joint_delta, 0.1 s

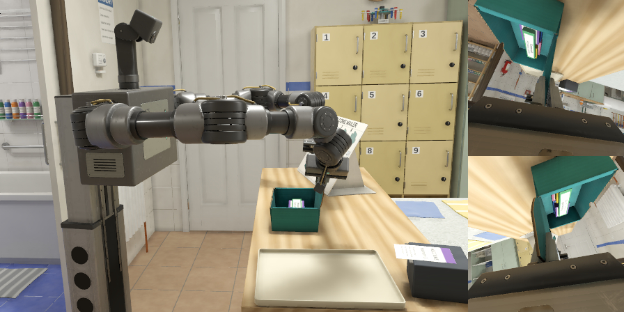R joints 94 17 -100 59 -48 47 58, 652 -31 149, -12 76 -64, -99 -8 9, 2. L joints 93 34 -93 73 -51 40 60, 637 135 157, -1 -77 -64, 99 6 -10, 6. Torso joints 754. Base. Camera 664 -1234 472, -22 96 -20, 98 22 -3

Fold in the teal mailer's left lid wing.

R500501502504500496502498 L501511507516498493509540 B500500500
